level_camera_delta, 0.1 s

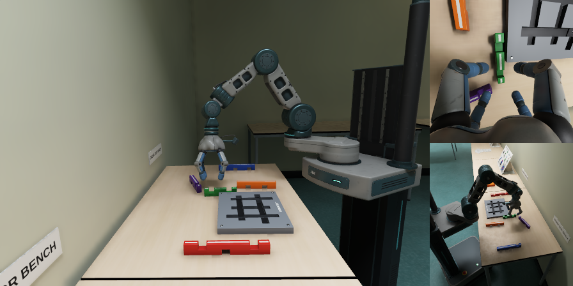R -22 327 977, -1 98 -22, -73 -16 -66, 75, tips 0 -47 157, 47 0 157, 0 47 157, -47 0 157. Base. Camera 409, -1 20 98, 100 3 0

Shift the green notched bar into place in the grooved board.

R500482503515500499501i500500500m500500500r500500500 B500500500
